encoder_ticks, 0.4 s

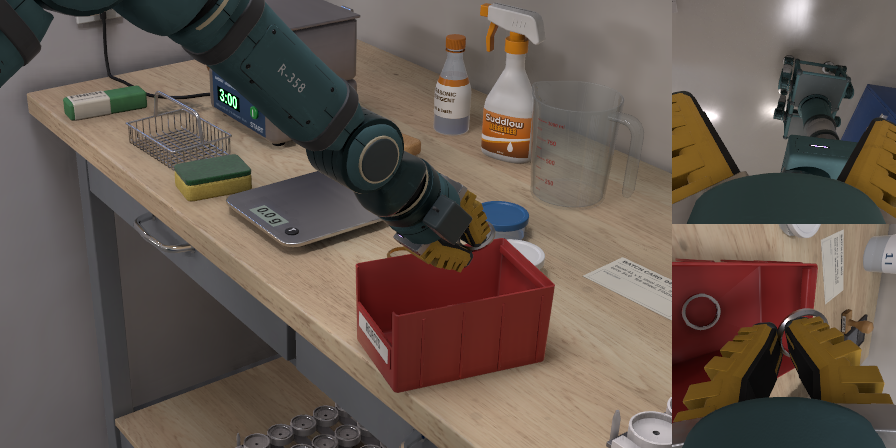R joints -25 55 -31 88 7 -2 91, 752 -122 1028, 71 1 -71, 71 0 71, 3. L joints 0 9 4 100 -22 73 10, 484 256 1248, 0 0 -100, 0 -100 0, 87. Torso joints 180. Camera 78 -866 1551, 51 73 -45, 82 -57 0
1763,2678,1699,3047,2124,2031,3079,3,2053,2152,2089,3187,1803,2880,2160,87,180

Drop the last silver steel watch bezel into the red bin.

1766,2678,1701,3045,2123,2031,3078,19,2053,2152,2088,3187,1803,2880,2160,87,180
